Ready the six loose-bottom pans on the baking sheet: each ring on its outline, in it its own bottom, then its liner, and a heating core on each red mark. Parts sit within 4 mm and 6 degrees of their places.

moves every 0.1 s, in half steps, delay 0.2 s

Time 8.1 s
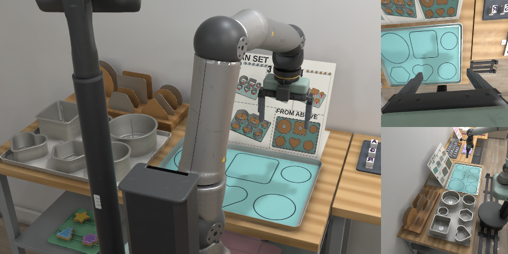C529 R560671557503600500593497463110e514585483

hold
R500496500
R500484500e500484500
R500470500e500468500
R500460500e500460500
R500452500e499460499
R500450500e499460499
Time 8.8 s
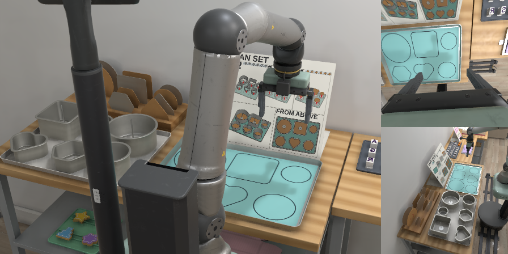C529 R560664557503600500593497463110e514579483

R500458500e500460500
R500462500e500460500
R500462500e500460500
R500460500e500460500
R500462500e500460500
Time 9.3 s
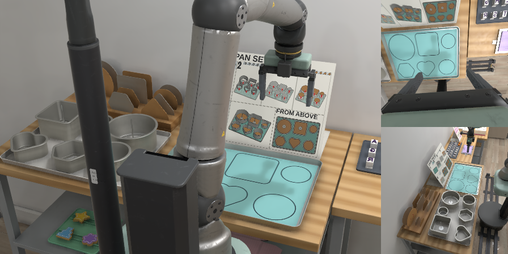C529 R560651557503600500593497463110e514568483

R500462500e500460500
R500462500e500460500
R500468500e501460501
R500480500e503468503
hold
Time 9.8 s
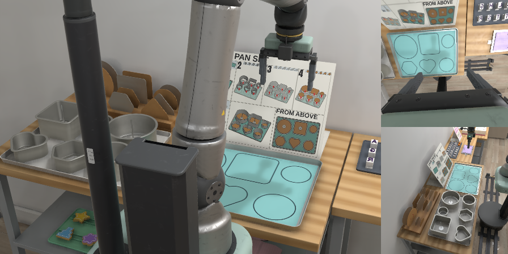C529 R560642557503600500593497463110e514557483

hold
hold
hold
hold
B500501500
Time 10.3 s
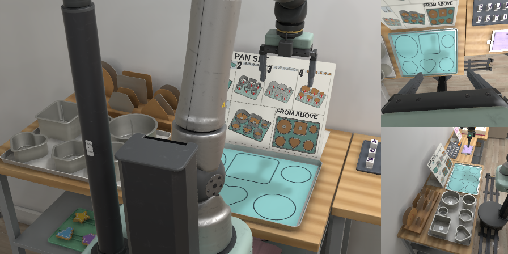C529 R560641557503600500593497463110e514555483

B500507500
B500517500
B501527500
B501536500
B501543500
B501550500
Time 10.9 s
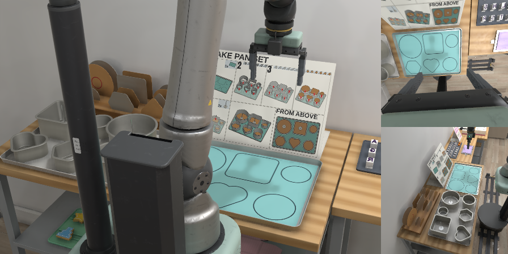C529 R548641562502600500593498463110e504555487

B501556501
B502561501
B501564500
B501566500
B502567500
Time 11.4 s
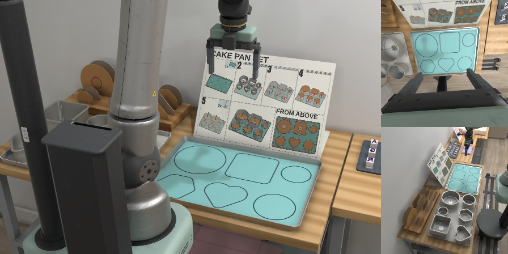C529 R517641575503600500593497463110e474555500

B502566500
B502563500
B501560501
B501555501
B502548500
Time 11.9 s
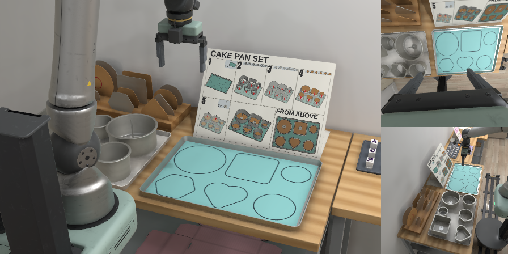C529 R487641589503600500593497464110e441555514

B501541500
B500533500
B501525500
B501515500
hold
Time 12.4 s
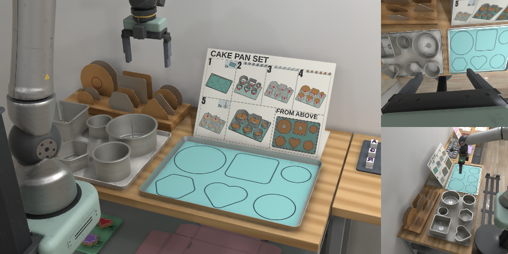C529 R467641597503600500593497464110e421555523

hold
hold
hold
hold
hold
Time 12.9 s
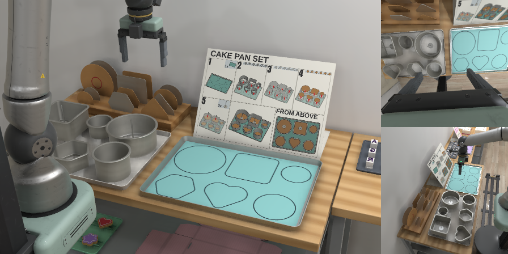C529 R466641597503600500593497464110e420555523

R500510503500500500496
R501522507500500500486
R504540513
R506556517500500500485
R504572521
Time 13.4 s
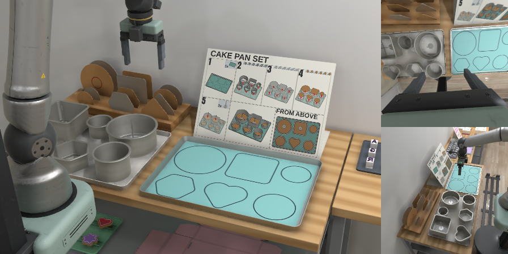C529 R466647599502600500593498464083e422556526

R500582525500500500486
R499584527
R502584527501500499485
R504582527
R507578527500500500489
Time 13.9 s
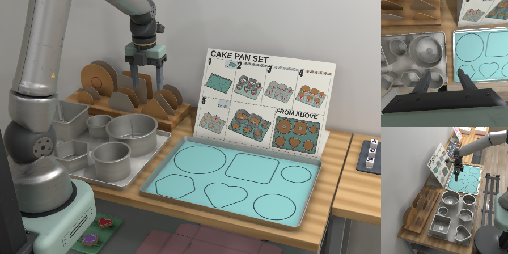C529 R467670607503600499593497463052e432561537

R506570523
R504562518500500500494
R503550514
R501540510501500499497
R500528506
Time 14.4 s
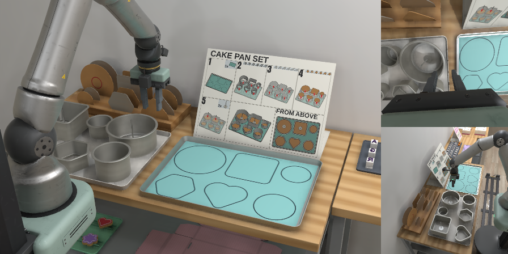C529 R468688612502600499593497463032e440569549

R500518503
R499510501
hold
hold
hold
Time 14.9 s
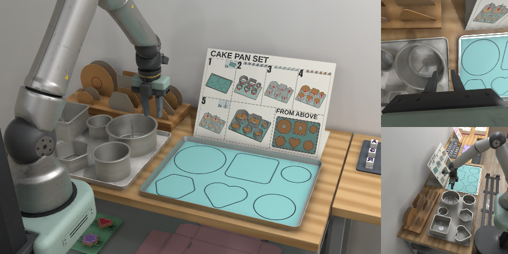C529 R468691613503600500593497463032e441571551

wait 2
R501510499
R501524499500500500503
R500540500
R500548500
R500554497500500500496
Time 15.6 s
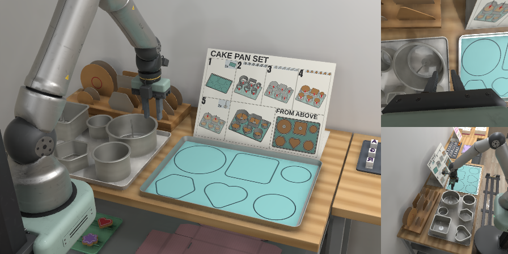C529 R468696612503600500593497463035e443573554

R500556497500500500495
R500548500
R500540500
R501528499
R500518500
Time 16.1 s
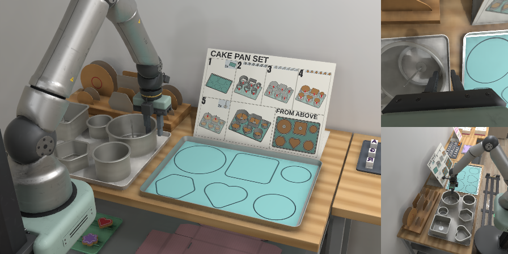C529 R468709612503600499593497463030e447580561

hold
R500502500
R500500500500500500470
hold
hold
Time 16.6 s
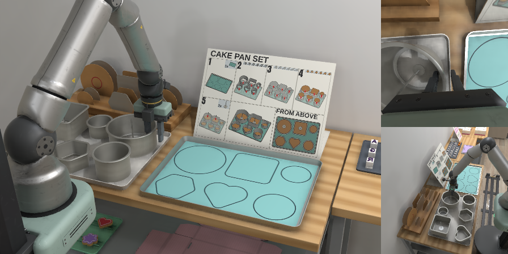C529 R468713612503600499593497463030e448581562

hold
hold
hold
hold
R500488500
R499474499
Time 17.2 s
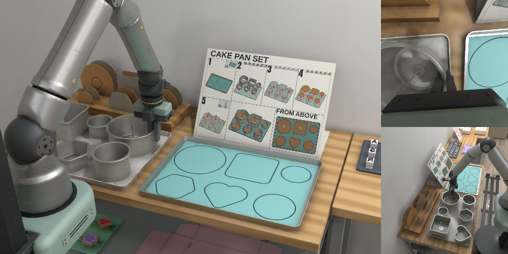C529 R468713612502600500593498463008e448581562

R499454501
R499434504501500501500
R500416503
R501406499
R499406496
